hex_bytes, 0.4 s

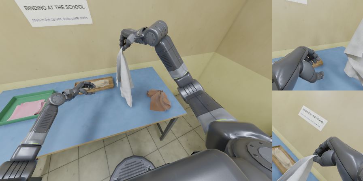R -73 211 535, -43 83 36, -54 -56 63, 0, tips 14 39 125, 21 53 126, 4 52 127, -12 47 121, -27 49 110. L -309 482 469, 64 67 37, 18 34 -92, 36, tips 15 -21 125, 21 -72 125, 4 -72 125, -13 -73 122, -28 -75 109. Base. Camera 674, 0 73 69, 100 0 0

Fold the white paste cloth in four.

80880A7EA8038097F1FFF8008008008008008008008008008008008008008008008068007FD8078148069F4800800800800800800800800800800800800800800800800800800
